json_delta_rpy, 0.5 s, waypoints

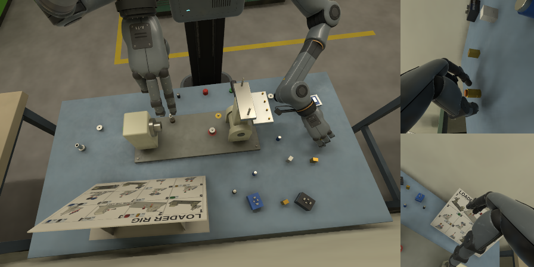R 583 -141 407, 0 0 -100, 100 0 0, 96, tips 17 -13 122, 29 106 123, 6 107 125, -13 40 67. L 607 383 28, 10 66 -74, -98 -5 -18, 23, tips 17 -19 124, 26 -74 125, 6 -44 75, -13 -40 66. Base. Camera 852 -72 752, -40 -1 -92, 9 99 -5

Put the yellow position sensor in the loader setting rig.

{"right": {"position": {"x": -0.1, "y": -0.2, "z": -0.1}, "thumb": {"thumb_x": 0.0, "thumb_y": 0.4, "thumb_z": 0.1}, "ring": {"ring_x": 0.0, "ring_y": 0.0, "ring_z": -0.1}}, "left": {"position": {"x": 0.2, "y": 0.0, "z": -2.2}, "rotation": {"roll": 0.0, "pitch": -0.1, "yaw": -0.1}, "grip": 0.16, "thumb": {"thumb_x": 0.0, "thumb_y": -6.0, "thumb_z": 0.0}, "index": {"index_x": 0.0, "index_y": 5.0, "index_z": 0.0}, "middle": {"middle_x": 0.0, "middle_y": -0.3, "middle_z": 0.0}, "ring": {"ring_x": 0.0, "ring_y": 0.0, "ring_z": -0.1}}, "base": {"forward": -0.1, "left": 0.0, "turn_left": 0.0}}
